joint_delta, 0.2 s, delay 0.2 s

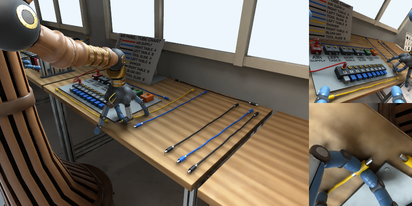R joints -47 -45 23 113 14 -69 -53, 263 -315 8, 7 -1 -100, 19 98 0, 7, tips 0 -12 163, 127 0 172, 0 14 163, -117 0 176. L joints 13 -56 33 98 126 -90 33, 121 296 245, 84 -55 2, -19 -26 95, 195, tips 0 110 179, 110 0 179, 0 -109 179, -109 0 179. Torso joints 623. Camera -220 -1006 505, 63 64 -44, 72 -70 0

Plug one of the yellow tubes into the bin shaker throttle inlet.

R499503502495502500498493t500503498i503500497m500494496r497500499 Lt500501500i500500500m500500500r499500500
